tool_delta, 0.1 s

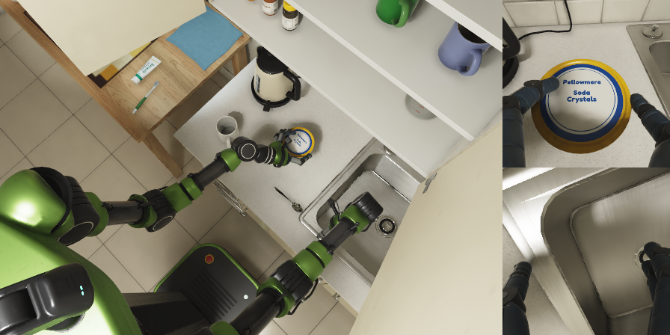R 218 1455 219, 2 100 9, 86 -6 51, 126, tips 0 -75 146, 12 74 147, -12 74 147. L 83 1374 499, 62 58 53, 61 7 -79, 95, tips 0 59 144, 12 -39 148, -12 -68 144. Camera 1489, -6 96 29, 100 6 0

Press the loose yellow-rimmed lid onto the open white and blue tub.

R500501501 L488500508500499500487t500487502i500495500m500526504
